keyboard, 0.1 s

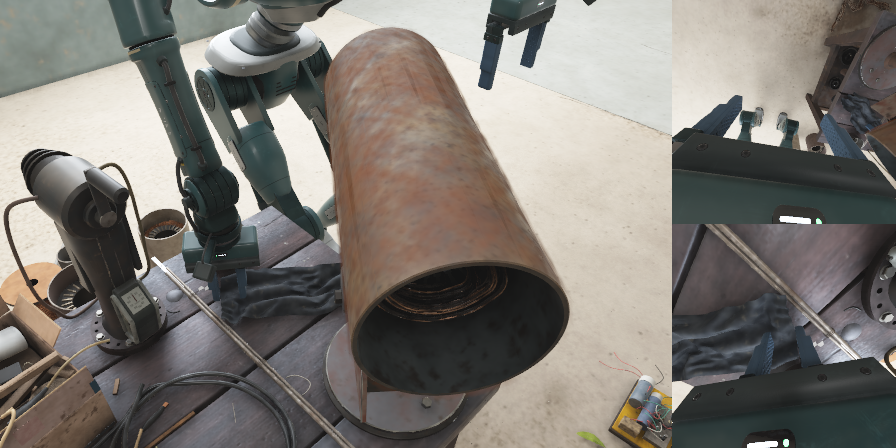R -167 646 572, 0 100 0, -99 0 -17, 32. L 278 344 775, 0 100 0, -73 0 -69, 110. Camera 668, 1 66 76, 100 -2 0

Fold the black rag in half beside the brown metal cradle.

-
